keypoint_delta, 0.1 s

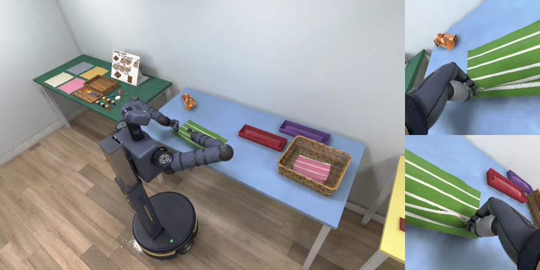R -91 1291 1231, -4 100 4, 78 1 62, 0, tips 14 39 125, 17 53 126, 7 44 67, -10 42 60, -21 41 54. L -335 1292 1434, 5 100 -2, -38 0 -93, 0, tips 10 -42 124, 17 -52 126, 7 -45 62, -10 -43 56, -22 -42 51. Base. Camera 1336, -7 69 72, 99 10 0

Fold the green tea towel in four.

R499506500501499500501499500t501508498i501492498m500500499r500500499l500500499 L500505499501499500501499500t506487496i502513496m500500501r500500500l500500500 B500500500
